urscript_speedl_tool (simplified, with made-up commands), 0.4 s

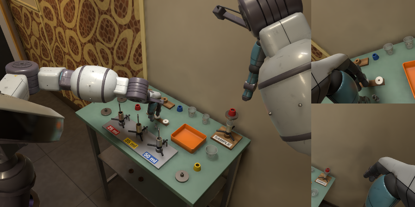R 260 389 550, 0 100 0, 75 0 66, 119, tips 21 -13 152, 30 130 154, 6 130 155. L -28 850 950, 0 100 0, -32 -1 -95, 23, tips 21 -37 153, 34 -80 155, 9 -80 154. Base. Camera 934, -1 63 77, 100 2 0

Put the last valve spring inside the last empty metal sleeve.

right: speedl(in_tool([0.000, 0.000, 0.000, 0.00, 0.00, 0.00]), a=5)
right: rq_move(0)
right: set_thumb([0.000, 0.000, 0.000])
right: set_index([0.000, 0.000, 0.000])
right: set_middle([0.000, 0.000, 0.000])
left: speedl(in_tool([0.018, 0.001, 0.045, -0.01, 0.02, 0.00]), a=5)
left: rq_move(205)
left: set_thumb([0.000, 0.000, 0.000])
left: set_index([0.000, 0.000, 0.000])
left: set_middle([0.000, 0.000, 0.000])
set_base([0.000, 0.000, 0.000])
